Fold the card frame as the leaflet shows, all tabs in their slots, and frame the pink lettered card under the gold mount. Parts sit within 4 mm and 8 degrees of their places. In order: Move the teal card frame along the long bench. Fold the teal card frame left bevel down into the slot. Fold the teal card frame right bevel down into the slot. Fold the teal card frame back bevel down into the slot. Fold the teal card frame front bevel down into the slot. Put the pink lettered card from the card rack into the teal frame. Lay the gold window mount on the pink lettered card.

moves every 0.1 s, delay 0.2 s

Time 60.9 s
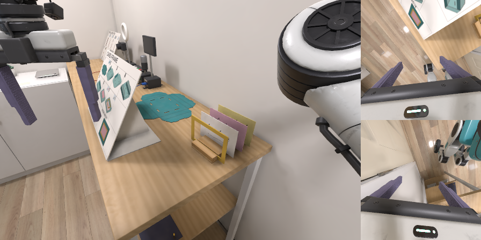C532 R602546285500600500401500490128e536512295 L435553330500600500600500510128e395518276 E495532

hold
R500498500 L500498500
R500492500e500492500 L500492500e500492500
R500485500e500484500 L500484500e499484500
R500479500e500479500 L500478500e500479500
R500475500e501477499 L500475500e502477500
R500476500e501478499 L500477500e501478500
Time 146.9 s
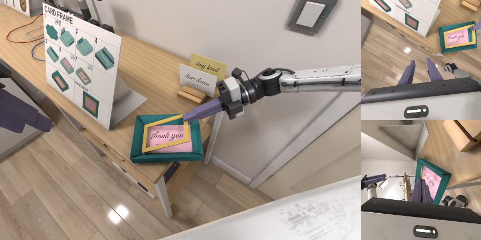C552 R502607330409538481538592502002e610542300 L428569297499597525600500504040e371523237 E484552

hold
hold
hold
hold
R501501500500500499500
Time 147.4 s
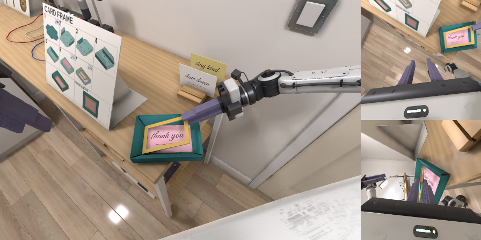C552 R502608330409538481538592502016e610542300 L428569297499597525600500504040e371523237 E484552

R502504501500500493500
R504508501500500488500
R504510500500500486500
R504511500501500487500
R504508501501500490500e496492503
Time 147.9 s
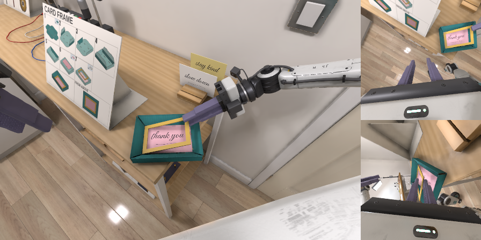C552 R503611330416551481551586502016e608537301 L428569297499597525600500504040e371523237 E484552

R505505500500500494500e500499500
R506500501500500497500e502499498
R507497500e506500495
R507495500
R508493500
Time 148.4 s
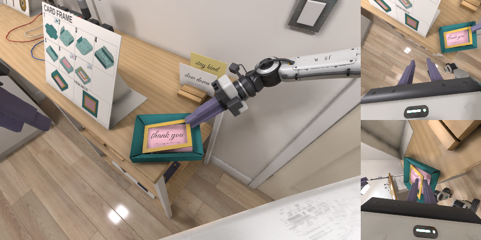C552 R506612330422560482560580503016e609534301 L428568297499597524600500504040e371522238 E484552

R508491500500500502500
R509489500500500503540
R513483498500500504540
R517475497499500505540
R521470494499499503540
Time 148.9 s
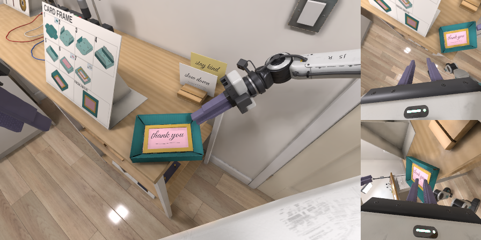C552 R511608330420557482558582503016e612534298 L428569297500597525600500504040e371522237 E484552

R523467490500499501540
R524468489500500500540
R524470489500500500540
R519477491500499500523
R512485493
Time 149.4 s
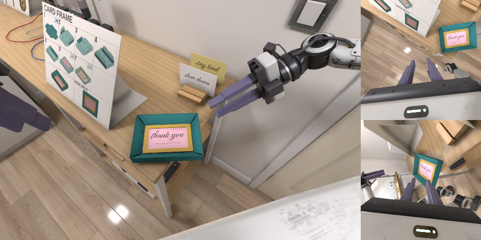C552 R523591326418554482555584503048e623533284 L428569297500597525600500504040e371522238 E484552

R505492496
hold
R500500500
hold
hold
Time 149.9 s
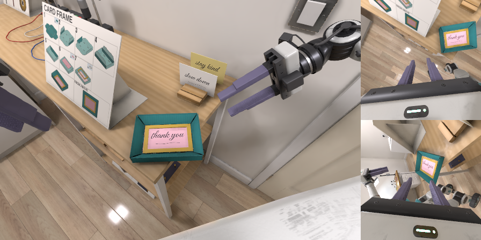C552 R528585323418554482555584503060e627534277 L428569297500597525600500504040e371522238 E484552

hold
hold
hold
hold
hold
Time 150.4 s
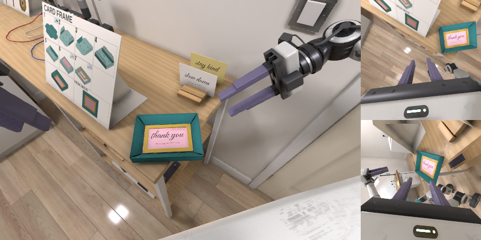C552 R528585323418554482555584503060e627534278 L428568297499597525600500504040e371522238 E484552

hold
hold
hold
hold
hold
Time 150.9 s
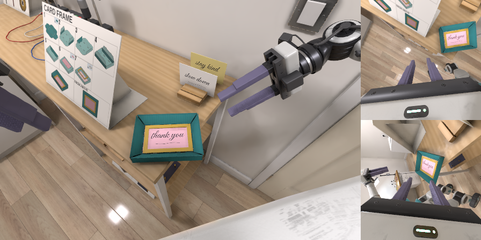C552 R528585323418554482555584503060e627534278 L428568297499597525600500504040e371522238 E484552

done
